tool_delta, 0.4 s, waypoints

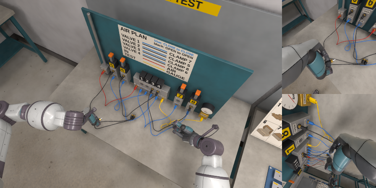R 151 974 328, -76 3 65, 2 100 -2, 8, tips 24 38 133, 26 78 135, 9 54 93. L -289 1017 360, 42 90 -11, 53 -34 -77, 0, tips 25 -44 133, 27 -70 136, 9 -56 78. Base. Camera 1949, -3 88 47, 100 3 0

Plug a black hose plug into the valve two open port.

R500500500500500500499t500500500i500500500m500500500 L624566551485516453500t501490495i502510494m500500501 B500500500
